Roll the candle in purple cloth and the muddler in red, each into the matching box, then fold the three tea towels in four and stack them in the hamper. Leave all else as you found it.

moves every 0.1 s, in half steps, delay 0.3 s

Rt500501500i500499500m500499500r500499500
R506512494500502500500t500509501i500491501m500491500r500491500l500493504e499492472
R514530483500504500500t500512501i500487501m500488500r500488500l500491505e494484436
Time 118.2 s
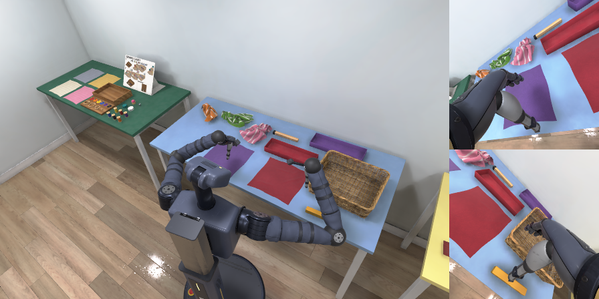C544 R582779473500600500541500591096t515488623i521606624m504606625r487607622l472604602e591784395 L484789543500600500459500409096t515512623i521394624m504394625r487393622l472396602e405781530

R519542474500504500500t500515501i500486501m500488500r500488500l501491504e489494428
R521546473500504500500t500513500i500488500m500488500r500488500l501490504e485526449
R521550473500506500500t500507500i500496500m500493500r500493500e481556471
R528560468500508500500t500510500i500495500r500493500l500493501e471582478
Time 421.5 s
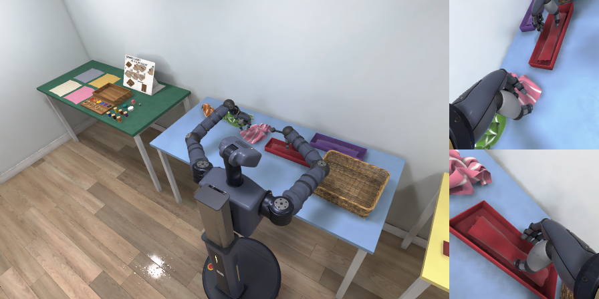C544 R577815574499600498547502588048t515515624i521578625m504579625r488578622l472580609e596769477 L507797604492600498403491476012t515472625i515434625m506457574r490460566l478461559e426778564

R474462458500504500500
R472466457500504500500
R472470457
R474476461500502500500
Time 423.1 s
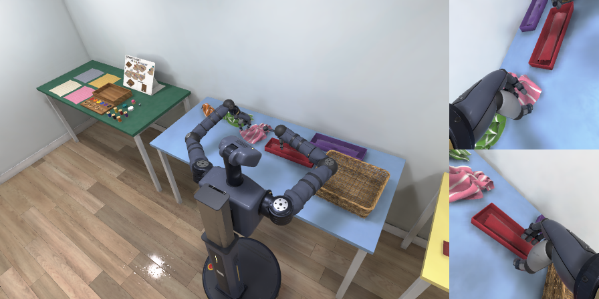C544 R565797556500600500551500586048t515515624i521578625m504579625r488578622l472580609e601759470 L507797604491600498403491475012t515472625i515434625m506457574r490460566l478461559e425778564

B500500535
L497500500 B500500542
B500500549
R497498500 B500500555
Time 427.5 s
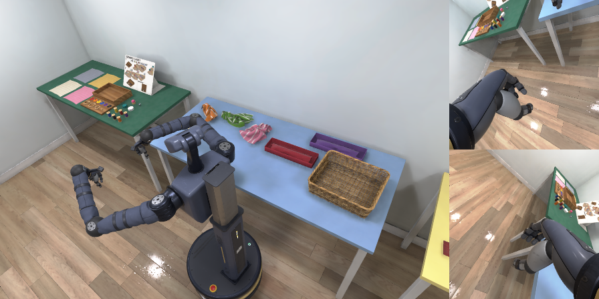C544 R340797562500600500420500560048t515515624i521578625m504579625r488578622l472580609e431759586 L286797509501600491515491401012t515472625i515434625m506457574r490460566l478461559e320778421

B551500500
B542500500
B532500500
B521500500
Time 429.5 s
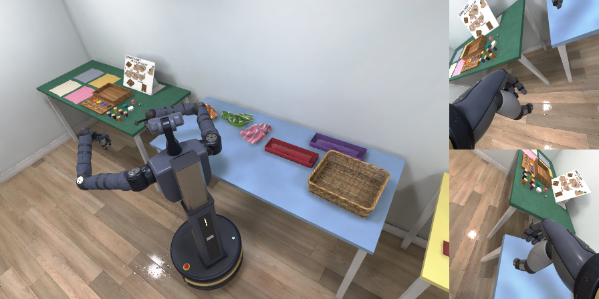C544 R347797621500600500445500583048t515515624i521578625m504579625r488578622l472580609e437759617 L279797589499600491481491402012t515472625i515434625m506457574r490460566l478461559e280778494

B505500417
B505500416
R503498500 B505500415
B505500414
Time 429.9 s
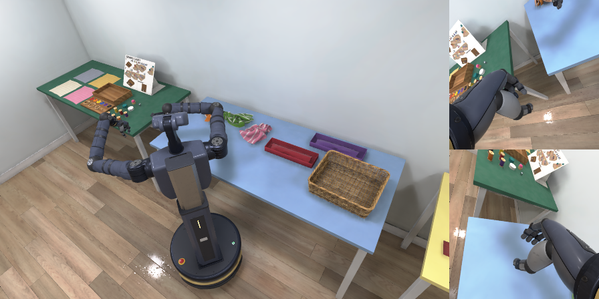C544 R378797636500600500466500594048t515515624i521578625m504579625r488578622l472580609e464759611 L304797620497600492459491409012t515472625i515434625m506457574r490460566l478461559e283778527

B505500414
B505500416
B505500418
B505500419
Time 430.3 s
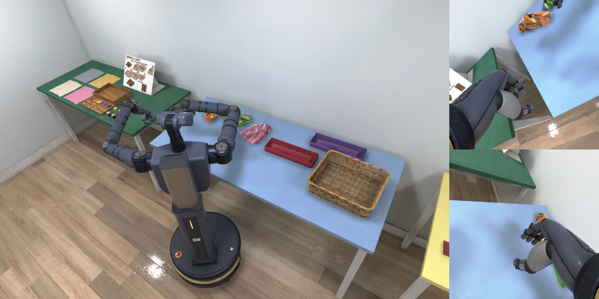C544 R414797643500600500491500600048t515515624i521578625m504579625r488578622l472580609e491759598 L339797647495600493437491423012t515472625i515434625m506457574r490460566l478461559e295778562

B505500422
R500500500 B505500426
B504500430
B504500435
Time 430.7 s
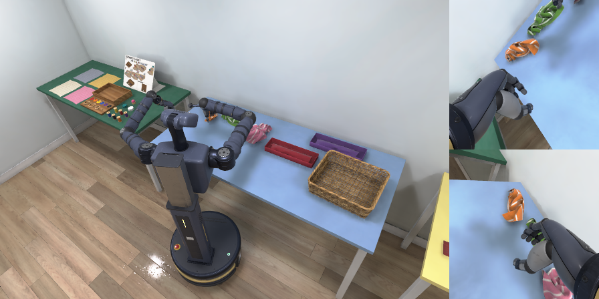C544 R450797642500600500515500599048t515515624i521578625m504579625r488578622l472580609e514759579 L378797664493600494420491440012t515472625i515434625m506457574r490460566l478461559e315778592

B504500440
R497498500 B504500446
R497500500 L499500499 B503500452
B502500458
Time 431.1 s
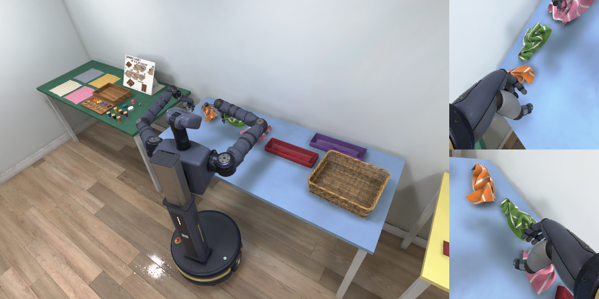C544 R478797634500600500535500594048t515515624i521578625m504579625r488578622l472580609e529759559 L412797670492600496410491457012t515472625i515434625m506457574r490460566l478461559e337778614

B502500465
L497498500 B502500472
R499500501 B502500479
B501500486
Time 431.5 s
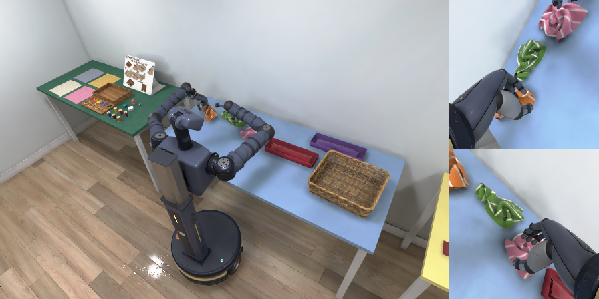C544 R496797625500600500547500588048t515515624i521578625m504579625r488578622l472580609e536759543 L436797670492600497405491470012t515472625i515434625m506457574r490460566l478461559e355778625

R496500501500498500500 L497500500 B500500493
R497498500 L496500499
hold
hold
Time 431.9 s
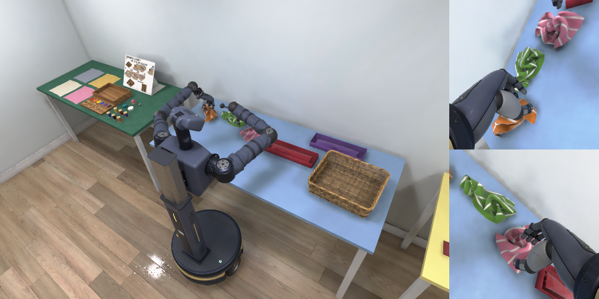C544 R504797622500600500552500585048t515515624i521578625m504579625r488578622l472580609e539759536 L446797670491600498403491476012t515472625i515434625m506457574r490460566l478461559e364778630

hold
hold
hold
Rm500499500
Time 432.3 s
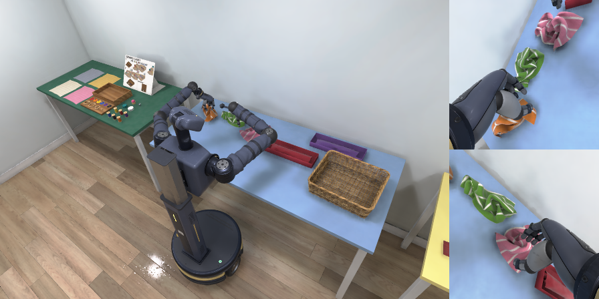C544 R503797621500600500552500586048t515515624i521578625m504579625r488578622l472580609e539759535 L446797670492600498403491476012t515472625i515434625m506457574r490460566l478461559e364778630

Rt500496501i499506501m500493497r500498499
Rt500487501i497515501m500476484r500483492l502490499
Rt500479500i495522499m501467464r501467474l505472489
Rt500478498i495520497m502475458r502468456l507461469
Ri497512497m501492472r502481459l504473457
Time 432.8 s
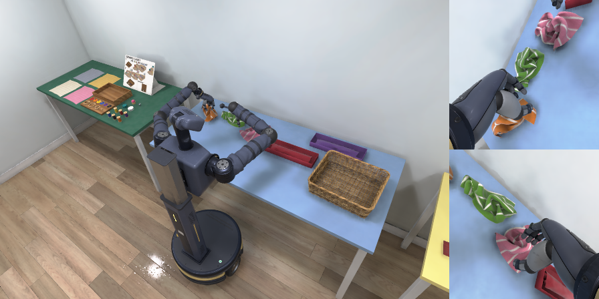C544 R503797621500600500552500586050t515513625i520582626m504573623r488576621l472580609e539759536 L445797670492600498403491476012t515472625i515434625m506457574r490460566l478461559e363778630

Rm501500486l502489467
Rm500500494
Rr500500498
Rr500500498l500500498
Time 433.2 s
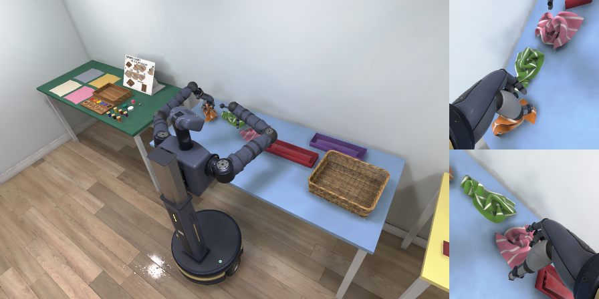C544 R503797621500600500552500586070t515489623i515605624m506544579r490540574l479539571e539759536 L445797670492600498403491476012t515472625i515434625m506457574r490460566l478461559e363778630

Rr500500498
Rr500500498l500500498
Rr500500498
Rl500500498
Rr500501499
hold
